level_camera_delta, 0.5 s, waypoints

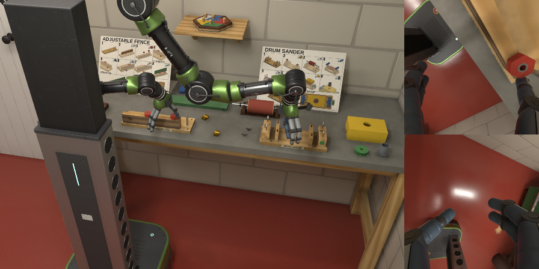R 339 903 1204, 11 93 -34, 13 -35 -93, 50, tips 0 -34 145, 12 33 147, -12 33 147. L -180 1011 1474, 0 100 1, 79 -1 61, 126, tips 0 78 144, 12 -74 147, -12 -74 147. Base. Camera 1102, 0 59 81, 100 1 0

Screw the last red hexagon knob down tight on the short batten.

R499499499500500500501t500500500i500500500m500500500 L469502504500500500500t500497502i500500500m500501500 B500500500
